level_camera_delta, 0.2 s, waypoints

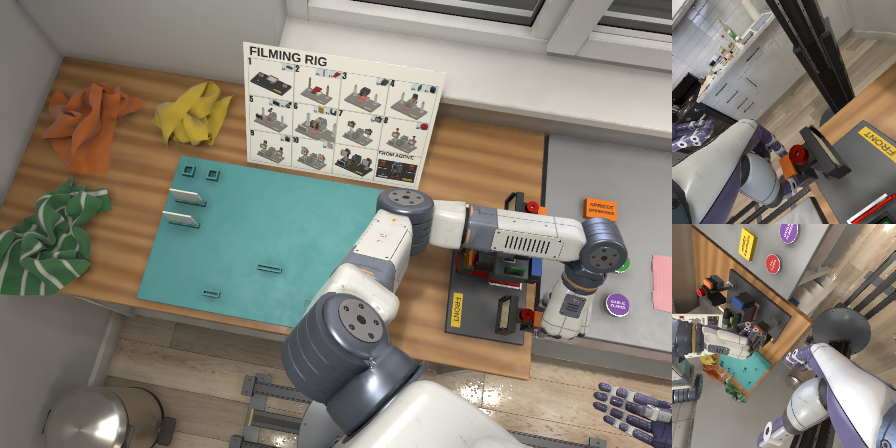R 455 860 -13, -94 -4 33, 4 97 24, 96, tips 15 -12 123, 21 106 124, 4 106 125, -13 107 122, -28 104 102. L 392 994 130, 4 100 0, 28 -1 96, 15, tips 16 -25 124, 16 -65 126, 7 -45 63, -10 -43 56, -22 -42 51. Base. Camera 1139, 0 95 31, 100 0 0

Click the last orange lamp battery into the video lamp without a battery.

R500501501500499500500 L500507500500500500486t502478493i503522492m500500500r500500500l500500500 B500500500
